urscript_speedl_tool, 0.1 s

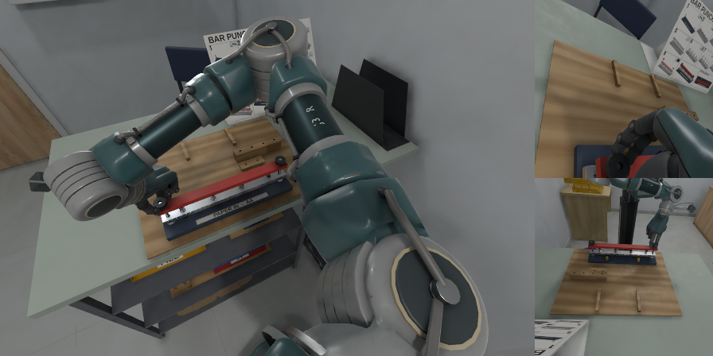R -241 438 301, 0 100 1, 10 -1 100, 25, tips 16 27 124, 26 68 127, 5 66 126, -10 43 56, -22 41 51. Base. Camera 1348, 0 76 65, 100 0 0

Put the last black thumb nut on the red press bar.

speedl(in_tool([-0.005, 0.002, 0.004, 0.03, 0.02, -1.96]), a=5)
rq_move(169)
set_thumb([0.000, -0.036, 0.000])
set_index([-0.002, 0.049, -0.009])
set_middle([-0.001, 0.045, -0.005])
set_ring([0.001, -0.012, 0.016])
set_little([-0.002, -0.010, 0.010])
set_base([0.000, 0.000, 0.00])
